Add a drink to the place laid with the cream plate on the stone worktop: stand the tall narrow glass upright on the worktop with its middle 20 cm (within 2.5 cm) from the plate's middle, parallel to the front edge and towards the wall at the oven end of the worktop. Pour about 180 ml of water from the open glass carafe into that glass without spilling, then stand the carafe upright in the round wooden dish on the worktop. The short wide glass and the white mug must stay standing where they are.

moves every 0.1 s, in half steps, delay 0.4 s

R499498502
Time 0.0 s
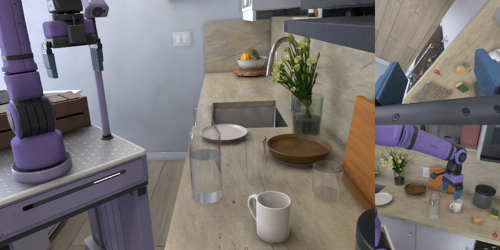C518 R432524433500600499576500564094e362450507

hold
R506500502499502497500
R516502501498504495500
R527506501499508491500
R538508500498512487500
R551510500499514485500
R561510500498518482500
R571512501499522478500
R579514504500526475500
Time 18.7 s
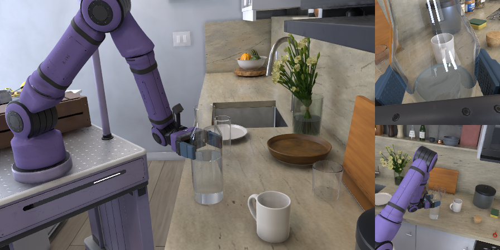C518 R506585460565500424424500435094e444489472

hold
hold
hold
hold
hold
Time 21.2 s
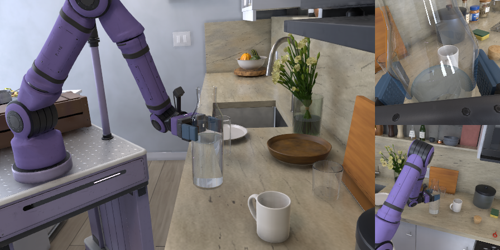C518 R508574465570497429429491430089e437480477

R510500558476480513500
R509500560476478513500e507500534
R510500558476480513500
R510500558476480513500
R510500558476480513500
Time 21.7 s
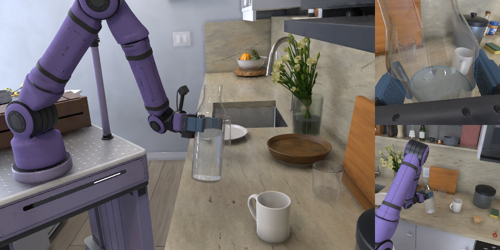C518 R511575480583494444445468423089e440481484

R507502555476480515500
R507504549474482514500
R506506544473486512500
R505508535473488510500
R503510528473492510500
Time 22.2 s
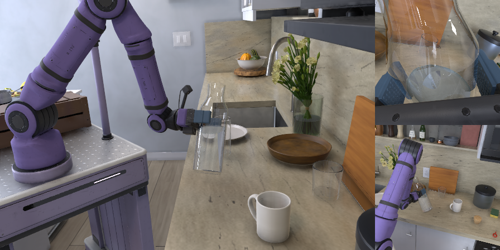C518 R515577497593496462466446423089e442481492

R500514519471494511500
R500514513470496509500
R498514506470500507500
R499512504470500507500
R497506503475500506500
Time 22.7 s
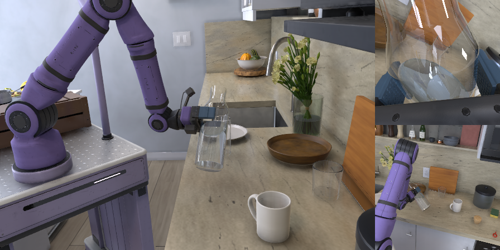C518 R517582507597500474483424437089e444482498

R497500501477500505500
R497496501480500504500
R497492501482500504500e496496518
R497490501482500504500e492492516
R497488501480500504500e494492513
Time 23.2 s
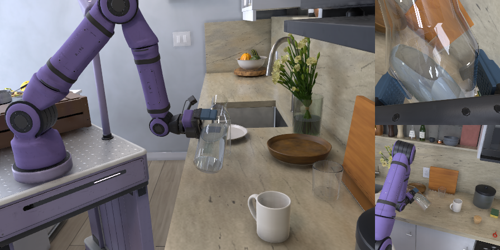C518 R517586508597500474488411455089e447485502

R496488499482500504500e494494511
R496488499484500503500e493494508
R497490501e496496505
R497492501492500499500e499498504
R497494501494500500500e499500504
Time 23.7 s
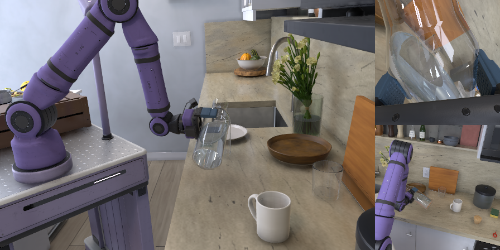C518 R517585508597500474491406467089e446484505

Re499498504
hold
hold
hold
R497492501
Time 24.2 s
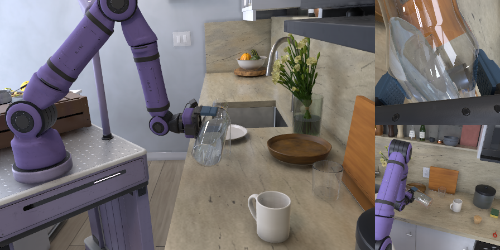C518 R517584508597500474492405471089e445483505

hold
R496492499
hold
hold
hold
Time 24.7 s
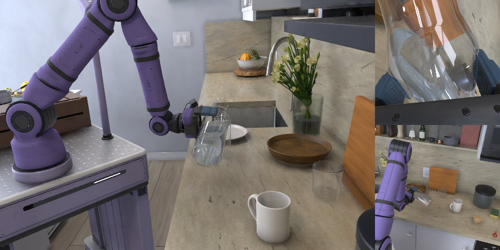C518 R517584508597500474492405471089e445483505

hold
hold
hold
R497494501
hold
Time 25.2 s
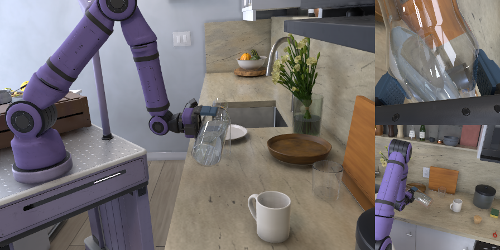C518 R517584508597500474492405471089e445483505

hold
hold
hold
hold
hold
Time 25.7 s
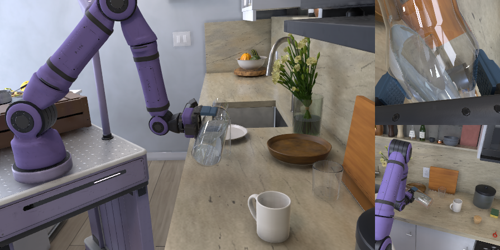C518 R517584508597500474492405471089e445483505

R497492501491500501500
R497490501487500502500
R497488501484500503500
R498486499484500503500
R498484499482500502500
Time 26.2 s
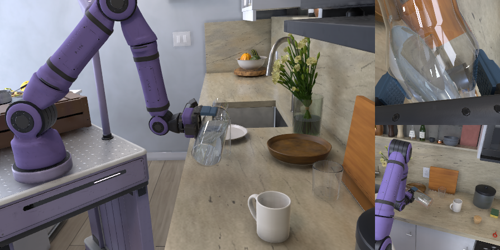C518 R517584508597500474493405471089e445483505

R497484501482500502500
R497484503486500504500
R497484501489500502500
R497486501489500502500
R497488501489500501500
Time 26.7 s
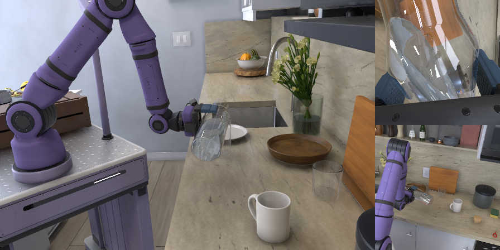C518 R517582508597500474495402483089e443481507

R497490501491500501500
R498490499
R497490501494500500500
hold
R497492501494500500500
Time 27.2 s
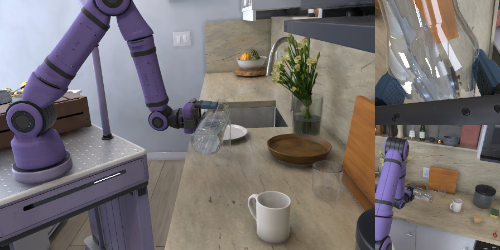C518 R517580508597500474497401489089e441479508

hold
hold
R498494499494500500500
R498492499
R497492501
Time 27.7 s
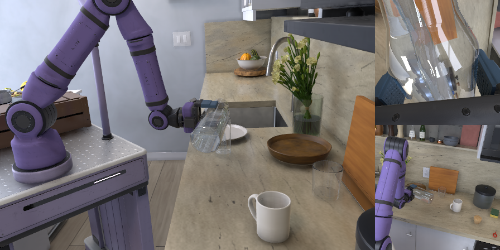C518 R517579508597500474498401490089e441479508

hold
hold
hold
hold
hold
